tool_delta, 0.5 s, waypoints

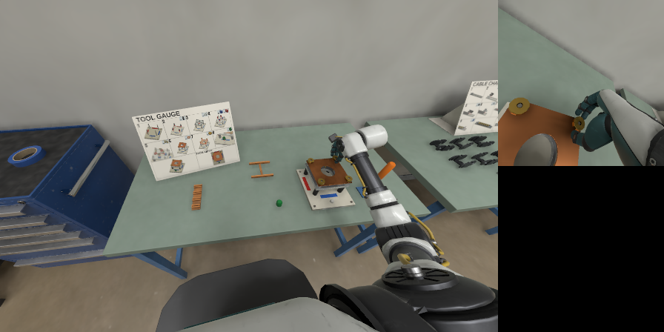R 391 538 525, 1 100 -1, 14 1 99, 29, tips 14 24 124, 24 68 126, 6 68 125, -10 41 59, -22 41 52. Base. Head -12 48. Camera 1502, 0 75 66, 100 0 0

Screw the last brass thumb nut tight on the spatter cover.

R499501500500501400499t501500500i500500500m500500500r500499507l500499505 B500500500
